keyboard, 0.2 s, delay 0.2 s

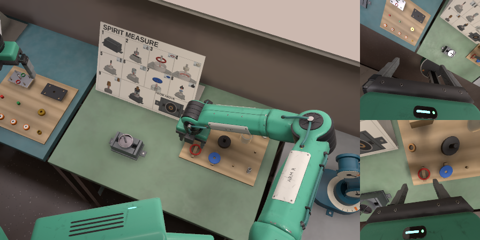R 45 1231 534, -1 100 0, 92 1 -38, 69. L -488 892 602, 1 100 1, 100 -1 -6, 110. Base. Camera 1326, 0 89 45, 100 0 0

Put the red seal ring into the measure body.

R> d1 f4
